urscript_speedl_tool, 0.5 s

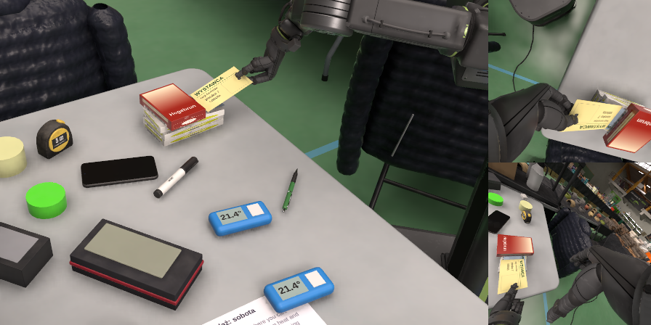R 38 516 1297, 0 100 0, -98 0 17, 81, tips 13 -10 103, 18 89 104, 3 89 105, -11 90 102, -24 88 86. L 33 723 1239, -94 32 -15, -29 -94 -20, 0, tips 13 -36 104, 19 -45 105, 5 -44 105, -8 -35 47, -18 -35 43. Camera 817, 3 62 78, 100 -6 0

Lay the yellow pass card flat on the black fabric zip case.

speedl(in_tool([0.001, 0.000, 0.000, 0.00, 0.00, 0.00]), a=5) # right
rq_move(0) # right
set_thumb([0.000, 0.000, 0.000]) # right
set_index([0.000, 0.000, 0.000]) # right
set_middle([0.000, 0.000, 0.000]) # right
set_ring([0.000, 0.000, 0.000]) # right
set_little([0.000, 0.000, 0.000]) # right
speedl(in_tool([0.057, 0.009, -0.037, 0.00, 0.00, 0.00]), a=5) # left
rq_move(255) # left
set_thumb([0.000, 0.000, 0.000]) # left
set_index([0.000, 0.000, 0.000]) # left
set_middle([0.000, 0.000, 0.000]) # left
set_ring([0.000, 0.000, 0.000]) # left
set_little([0.000, 0.000, 0.000]) # left
